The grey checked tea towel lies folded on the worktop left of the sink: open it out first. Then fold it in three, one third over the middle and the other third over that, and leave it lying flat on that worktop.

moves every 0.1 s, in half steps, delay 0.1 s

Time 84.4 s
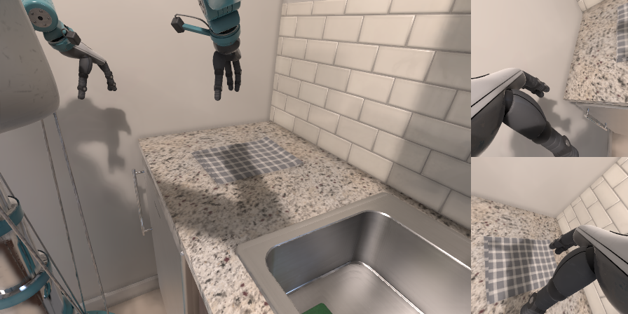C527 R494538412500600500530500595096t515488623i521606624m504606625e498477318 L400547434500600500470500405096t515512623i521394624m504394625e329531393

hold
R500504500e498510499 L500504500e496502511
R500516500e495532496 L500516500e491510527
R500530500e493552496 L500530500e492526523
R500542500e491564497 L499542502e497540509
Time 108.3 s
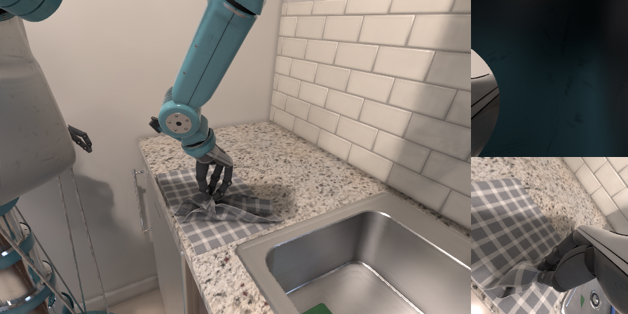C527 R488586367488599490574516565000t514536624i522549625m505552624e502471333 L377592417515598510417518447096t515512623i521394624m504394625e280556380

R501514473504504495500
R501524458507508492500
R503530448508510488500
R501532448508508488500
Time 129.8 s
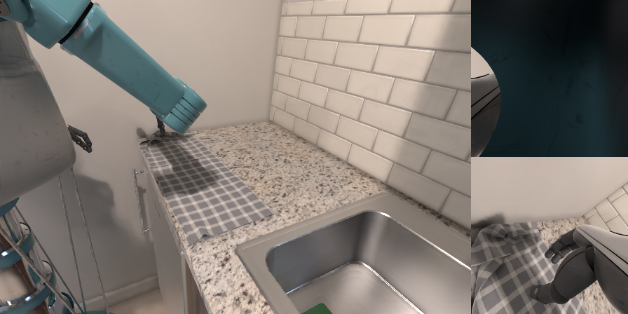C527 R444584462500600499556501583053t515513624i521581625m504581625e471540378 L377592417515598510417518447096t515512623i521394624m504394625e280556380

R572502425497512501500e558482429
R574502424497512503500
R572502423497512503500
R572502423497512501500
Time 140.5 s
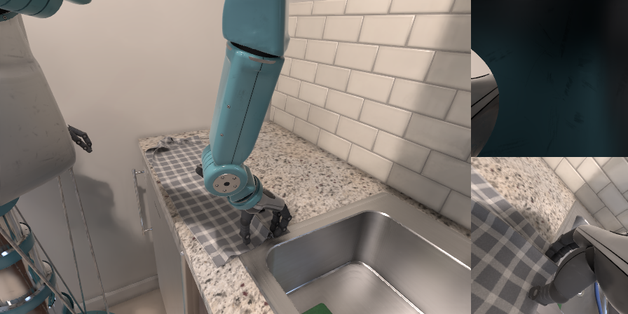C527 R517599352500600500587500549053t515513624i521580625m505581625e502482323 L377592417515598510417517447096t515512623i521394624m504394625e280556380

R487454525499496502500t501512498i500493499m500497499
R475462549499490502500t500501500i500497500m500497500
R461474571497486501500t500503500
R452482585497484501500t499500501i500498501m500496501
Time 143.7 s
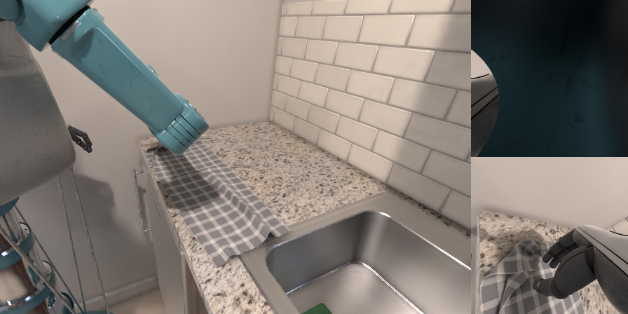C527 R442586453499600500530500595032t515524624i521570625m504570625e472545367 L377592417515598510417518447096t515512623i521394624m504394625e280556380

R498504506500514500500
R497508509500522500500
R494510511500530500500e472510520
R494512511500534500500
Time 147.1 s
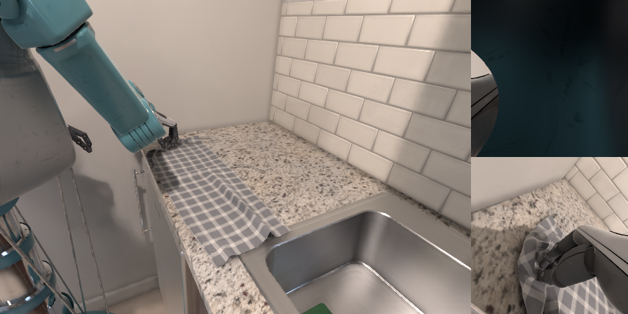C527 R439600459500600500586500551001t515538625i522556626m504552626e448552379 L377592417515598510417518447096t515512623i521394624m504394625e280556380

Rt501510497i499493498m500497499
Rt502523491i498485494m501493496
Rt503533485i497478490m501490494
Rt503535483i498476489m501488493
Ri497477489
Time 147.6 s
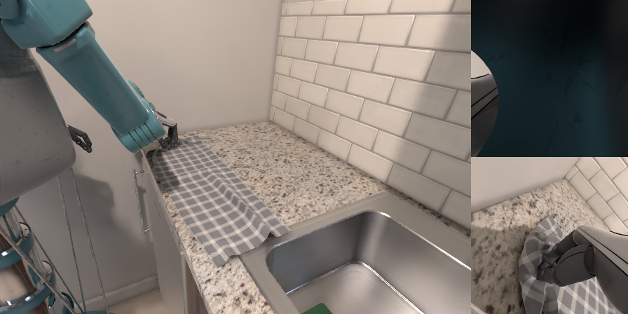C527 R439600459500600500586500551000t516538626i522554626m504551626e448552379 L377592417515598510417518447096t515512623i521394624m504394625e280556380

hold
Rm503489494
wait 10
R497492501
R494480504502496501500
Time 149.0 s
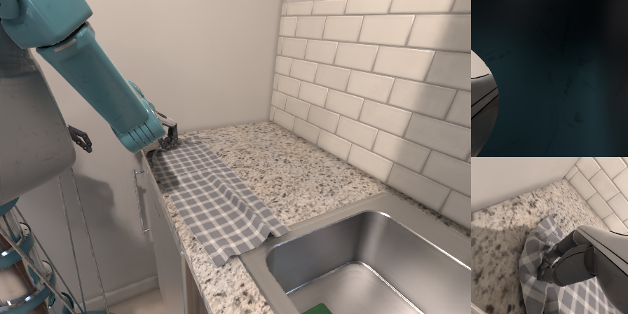C527 R439600459500600500586500551000t515539626i522554626m501550626e448552379 L377592417515598510417518447096t515512623i521394624m504394625e280556380

R487468508504492501500
R481462513506486502500e512492508
R475464517507482504500
R473468518508480507500
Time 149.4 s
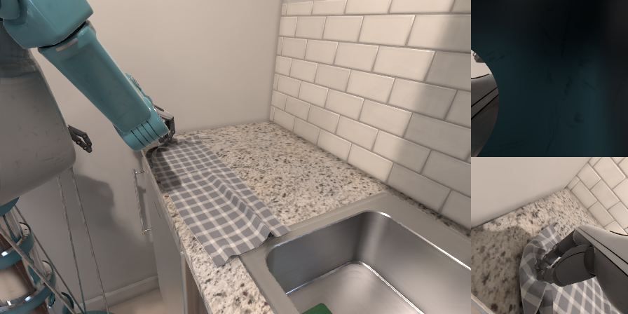C527 R436593461499600503582499557000t515539626i522554626m501550626e449551380 L377592417515598510417518447096t515512623i521394624m504394625e280556380

R474474514506484506500
R482482511505488504500
R489490507503492503500
hold
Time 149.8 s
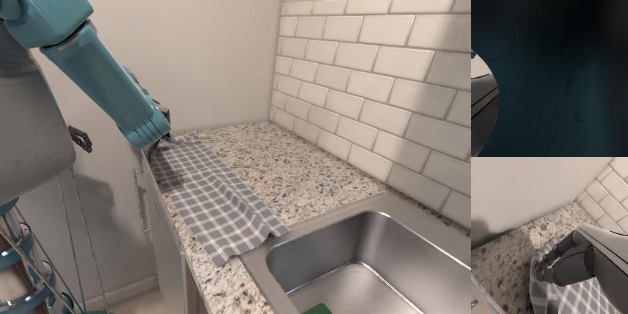C527 R431588464495600507575500566000t515539626i522554626m501550626e450550380 L377592417515598510417518447096t515512623i521394624m504394625e280556380

hold
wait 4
R489504507503498503500
R478506514509496505500
R463508521516494510500
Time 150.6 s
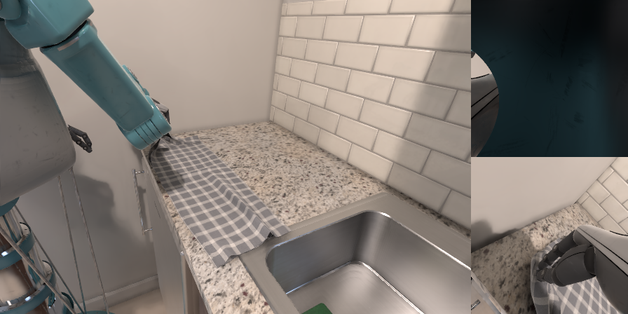C527 R430588465493599507575500567000t515539626i522554626m501550626e450550380 L377592417515598510417517447096t515512623i521394624m504394625e280556380

R452512528521492513500
R452518528521492513500
R458524526519492513500
R461530521515494511500
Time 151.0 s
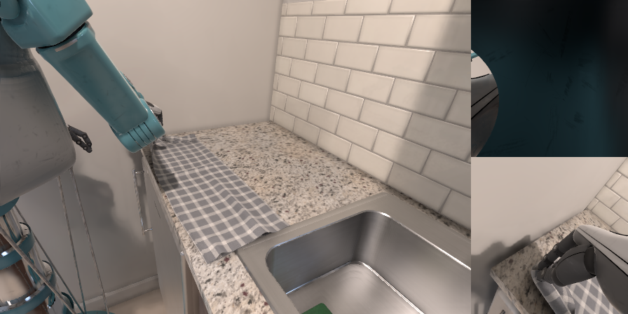C527 R421591471485597519571497570000t515538626i522554626m501550626e446552379 L377592417515598510417517447096t515512623i521394624m504394625e280556380

R469534517512494508500
R475532513510496508500
R482526509509496505500e494502498
R490514505505498504500
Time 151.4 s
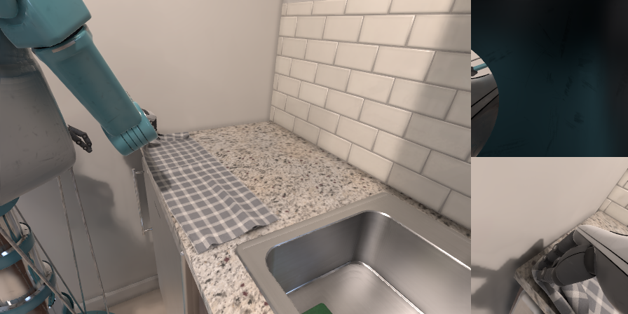C527 R414597475477594527568495573000t515538626i522554626m501550626e443554378 L377592417515598510417518447096t515512623i521394624m504394625e280556380

R497506501
hold
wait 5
Rt503530486i497481491m503492495
Rt501511495i499498498m502503498
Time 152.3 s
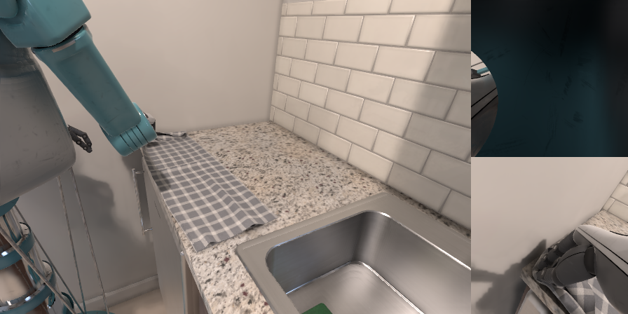C527 R413599475476592529568495573000t515538626i522554626m501550626e443554378 L377592417515598510417518447096t515512623i521394624m504394625e280556380

Rt500491499i499514501m502515500
Rt499485499i499516499m501513499
Rt499481500i498517499m501516500
Rt500490500i499507499m501509500
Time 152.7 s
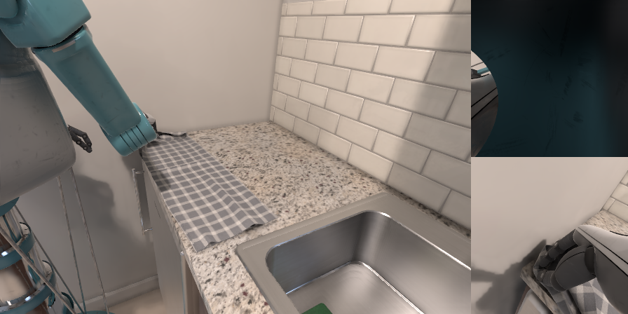C527 R413599475476593529568495573008t516537624i522560626m503559625e442554378 L377592417515598510417518447096t515512623i521394624m504394625e280556380

Rt500497500
Ri500499500m500501501
hold
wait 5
R501492498499500497500
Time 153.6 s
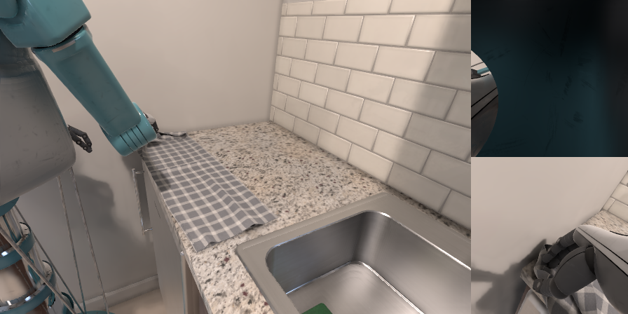C527 R413599475476592529568495573032t515523624i521570625m504570626e442554378 L377592417515598510417518447096t515512623i521394624m504394625e280556380

R500480494497498497500
R503466491494498494500
R508458490492498491500
R523460489489496490500
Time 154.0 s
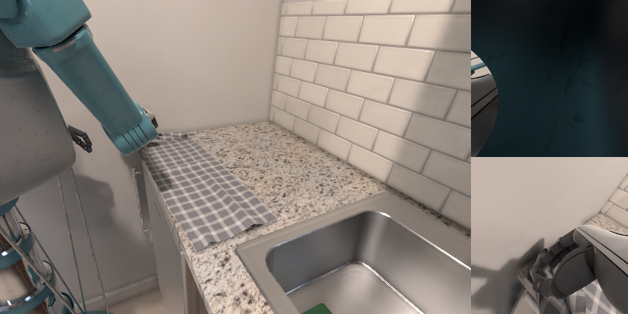C527 R413595474478594527567495574032t515524624i521570625m504570626e443553379 L377592417515598510417518447096t515512623i521394624m504394625e280556380

R545466486484496486500
R564474486482496484500e542480512
R575480485480494483500
R578484486479494482500
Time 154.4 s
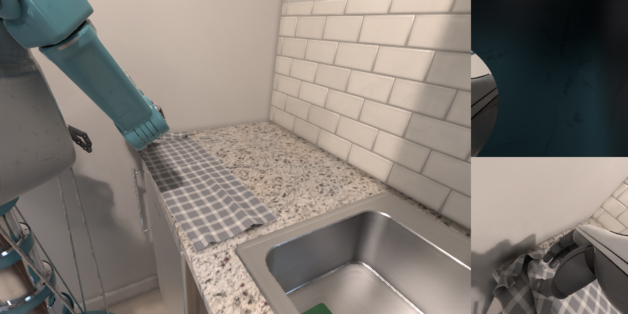C527 R424588471488598515564496577032t515524624i521570625m504570626e449550380 L377592417515598510417518447096t515512623i521394624m504394625e280556380

R574484487480496483500
R563486489484496486500
R545490492489498490500
R525496494493498496500
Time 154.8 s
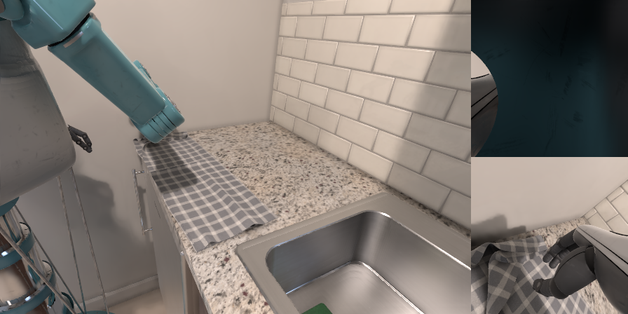C527 R439585467499600502561499579032t515524624i521570625m504570626e457546382 L377592417515598510417518447096t515512623i521394624m504394625e280556380

R509498499496500499500
hold
R500500500
Lm500501500
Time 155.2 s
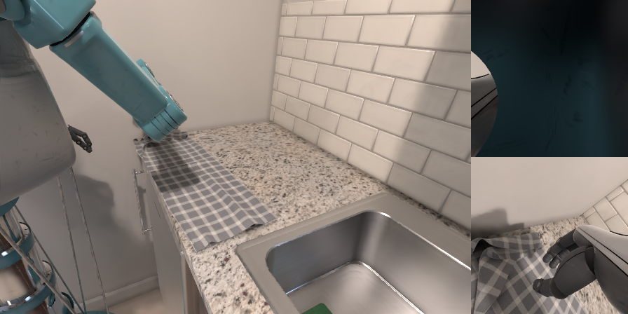C527 R441584467500600500561500579032t515524624i521570625m504570626e459545382 L377592417515598510417517447096t515512623i521394624m504394625e280556380

R504504493 Lt500494501i500506501m500506500
R510508482 Lt500489501i500511501m500512500
R518514464 Lt500488501i500512501m500512500
R527522446 Lt500487500i500512500m500512500
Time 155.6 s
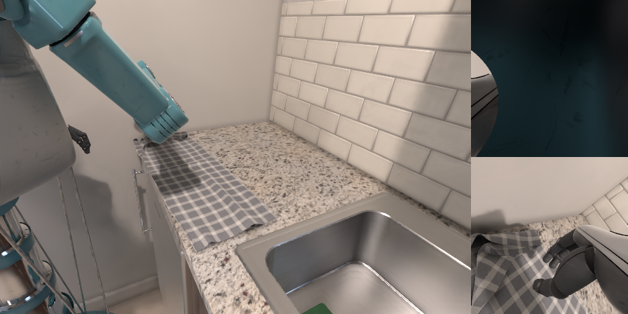C527 R442585464500600500561500579032t515524624i521570625m504570626e460546380 L377592417515598510417518447086t515504624i521403626m504402625e280556380

R535528434 Lt500488500i500511500m500512500
R539530429e545506429 Lt500488500i500511500m500512500
R538532431e545500429 Lt500487500i500511500m500512500
R536532432500500500500e538498431 Lt500489500i500511500m500512500
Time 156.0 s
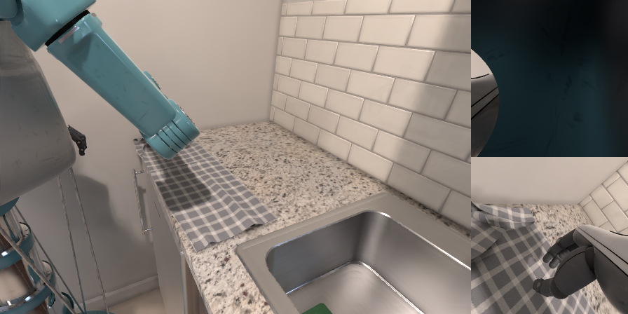C527 R450591450500600500561500579032t515524624i521570625m504570626e468548367 L377592417515598510417518447057t515489624i521417626m504417625e280556380

R527530446e527498444 Lt500490500i500512500m500512500
R518528466 Lt500491500i500513500m500512500
R510520484 Lt500491500i500513500m500512500
R504510495 Lt500490500i500507500m500508500
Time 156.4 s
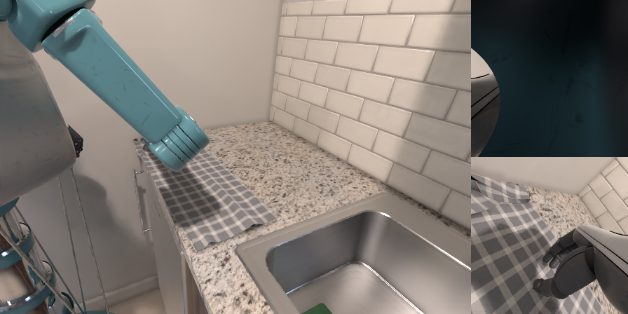C527 R455597440500600500561500579032t515524624i521570625m504570626e474548356 L377592417515598510417518447030t515477625i521432626m504432626e280556380

Lt500490500i500506500m500506500
Lt500497499i500504499m500502499
Lt500500499i500502500m500501500
R499504502 Lt500499500i500502500m500501500
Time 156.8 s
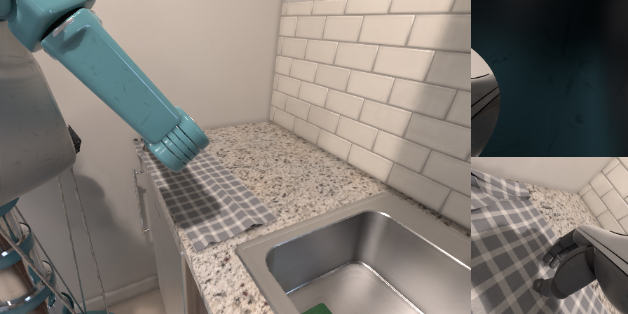C527 R455598440500600500561500579032t515524624i521570625m504570626e474548355 L377592417515598510417518447013t515468624i521440625m504439625e280556380

R497512501 Lt501489498i500507498m500503499
R498516499 Lt502481494i499512495m500506497
Lt500501500i500499500m499500500
R500506500 Lt499506502i500494502m500498501
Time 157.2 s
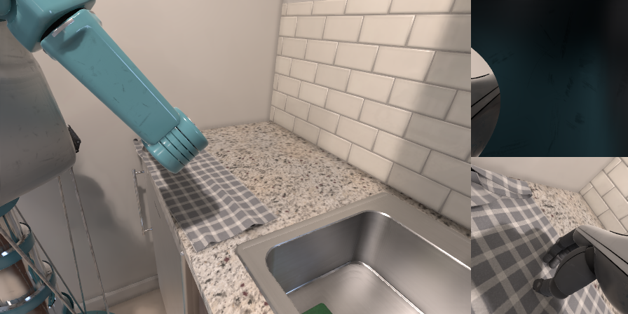C527 R455600440500600500561500579032t515524624i521570625m504570626e473549355 L377592417515598510417518447000t516458621i521447623m504443623e280556380

R500504500
R500506500
R500506500
hold
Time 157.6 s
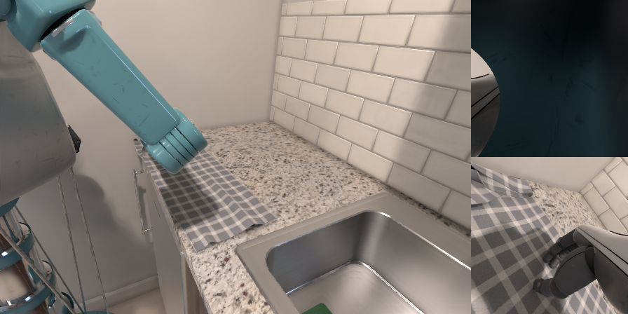C527 R455601440500600500561500579032t515524624i521570625m504570626e473549355 L377592417515598510417518447010t515465624i521441625m504441625e280556380

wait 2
R501504498
R508504490
R515504482500502500500
R521504475
R524504472500504500500
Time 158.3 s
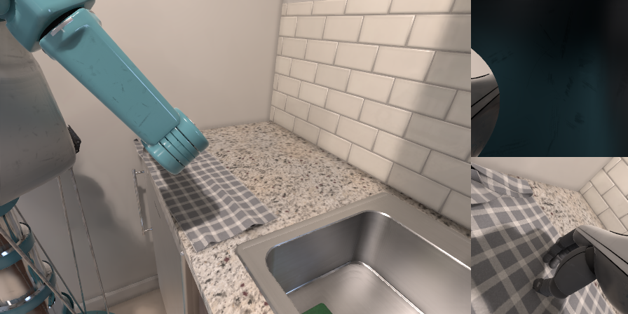C527 R456601439500600500561500579031t515524624i521570625m504570625e474548353 L377592417515598510417518447010t515466624i521441625m504440625e280556380

R527504471
R527504471498504499500
R527504469498504499500m500500499
R525504470500504500500t499500500
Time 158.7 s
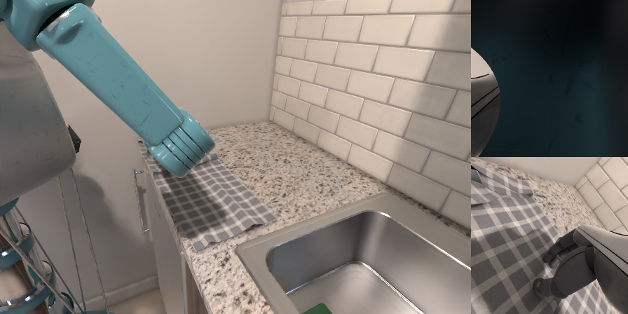C527 R461601433500600500563500578031t516524624i521570625m504570625e477546347 L377592417515598510417518447010t515466624i521441625m504440625e280556380

R522504473500504500500
R520504479
R513504487m500500501
R506504494
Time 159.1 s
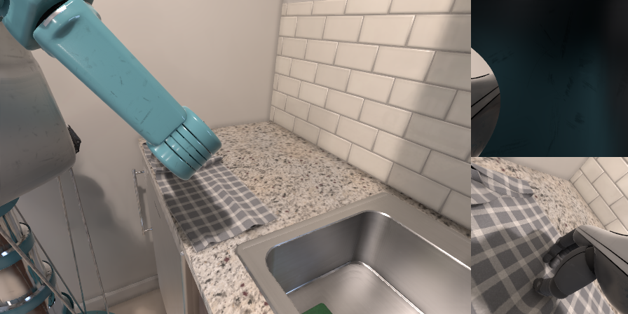C527 R465601428500600500565500576031t516524624i521570625m504570624e480544342 L377592417515598510417518447010t515466624i521441625m504440625e280556380

hold
Rt498499500i501499500
hold
R500498500
R501486503498498499500
R503474505500494500500
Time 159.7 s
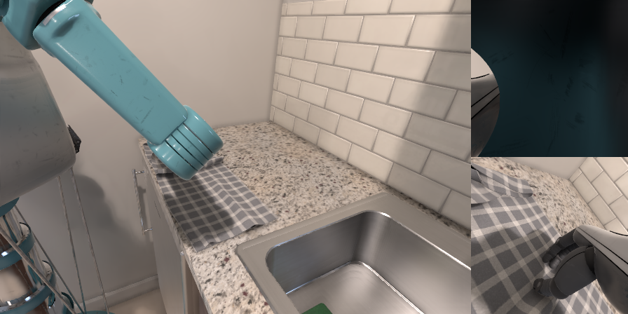C527 R466601428500600500565500576031t515524624i522569625m504570625e480544342 L377592417515598510417518447010t515466624i521441625m504440625e280556380

R503462516500486500500t501500500i499501500
R504458527498476499500t501500500
R504472537498470499500
R502490543497466501500
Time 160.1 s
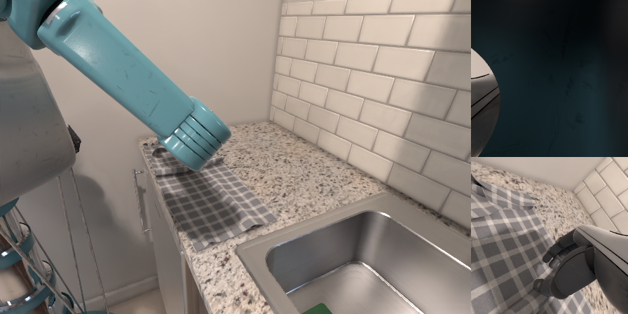C527 R467593432501600499555500584031t515524624i521570625m504570625e483541344 L377592417515598510417518447010t515466624i521441625m504440625e280556380

R502498545497464501500
R502500545499462502500
R502500545499462502500
R504500544499464502500
